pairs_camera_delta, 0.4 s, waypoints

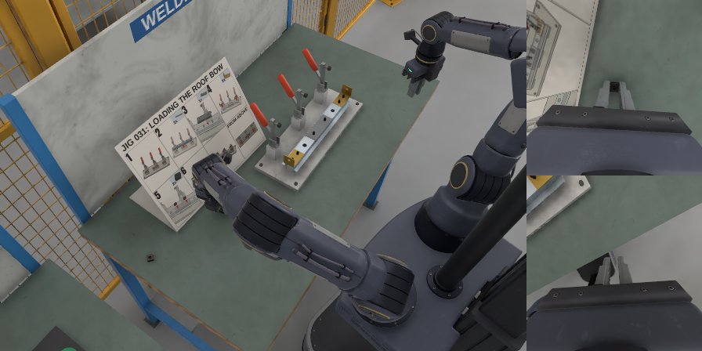R 456 -255 1316, 0 58 81, 85 -43 31, 13. L -116 94 1248, 6 47 88, 91 33 -23, 16. Base. Camera 1085, 0 -58 -81

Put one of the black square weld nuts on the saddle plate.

R: position x=+0 y=+0 z=+0 | L: position x=+6 y=-27 z=-27 rotation rx=+0.0 ry=-0.1 rz=+0.0 grip=-15 | base forward=+0 left=+0 turn_left=+0.0
